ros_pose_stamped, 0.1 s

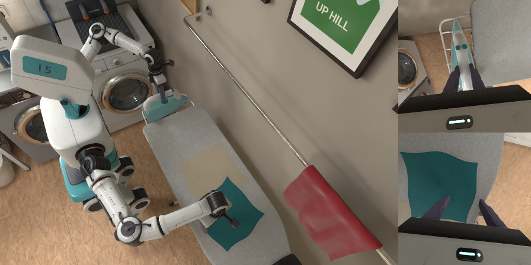R 387 -606 937, 0 0 -100, -98 -21 0, 91. L 467 103 983, 1 -10 -99, 1 -99 10, 29. Camera 195 -838 2069, 26 49 -83, 88 -47 0
right_pose: {position: {x: 0.3868, y: -0.6064, z: 0.9372}, orientation: {x: 0.777, y: -0.630, z: -0.001, w: 0.001}}
right_gripper: {position: 0.0911}
left_pose: {position: {x: 0.4666, y: 0.1029, z: 0.9828}, orientation: {x: 0.999, y: 0.004, z: 0.003, w: 0.052}}
left_gripper: {position: 0.0294}

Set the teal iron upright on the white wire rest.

right_pose: {position: {x: 0.3864, y: -0.6066, z: 0.9370}, orientation: {x: 0.777, y: -0.630, z: -0.002, w: 0.001}}
left_pose: {position: {x: 0.4663, y: 0.1032, z: 0.9814}, orientation: {x: 0.999, y: 0.002, z: 0.001, w: 0.051}}
left_gripper: {position: 0.0004}
